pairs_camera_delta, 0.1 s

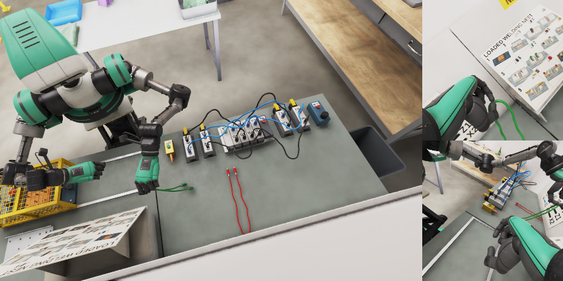R -499 128 884, 0 22 98, 94 -34 7, 11, tips 17 28 106, 17 66 108, 6 43 74, -10 40 66, -21 39 59. L -228 182 740, 5 79 62, 13 -62 78, 0, tips 17 -38 107, 19 -53 108, 7 -45 63, -10 -43 56, -22 -42 51. Base. Camera 992, -9 -45 -89

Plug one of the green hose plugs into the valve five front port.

R: position x=+0 y=+0 z=+0 grip=-1 thumb thumb_x=+0 thumb_y=+0 thumb_z=+0 index index_x=-1 index_y=+0 index_z=+0 middle middle_x=+0 middle_y=+0 middle_z=+0 ring ring_x=+0 ring_y=+0 ring_z=+0 little little_x=+0 little_y=+0 little_z=-1 | L: position x=-2 y=-3 z=-5 rotation rx=-0.5 ry=-3.0 rz=-5.7 thumb thumb_x=+3 thumb_y=-17 thumb_z=-12 index index_x=+4 index_y=+16 index_z=-11 middle middle_x=+0 middle_y=+0 middle_z=+0 ring ring_x=+0 ring_y=+0 ring_z=+0 little little_x=+1 little_y=+1 little_z=+1 | base forward=+0 left=+0 turn_left=+0.0
